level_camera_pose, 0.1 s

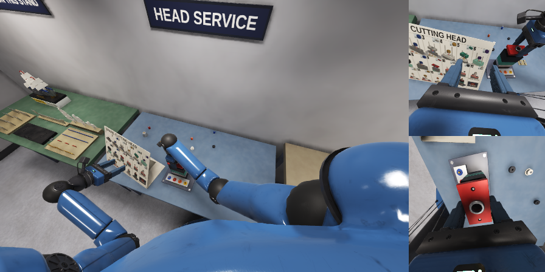R -167 755 365, 0 100 1, 31 0 95, 56. L -441 644 292, 39 57 72, 88 0 -48, 64. Base. Camera 1745, 0 80 60, 100 0 0
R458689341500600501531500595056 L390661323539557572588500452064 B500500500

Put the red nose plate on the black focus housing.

R458692341500600501531500595046
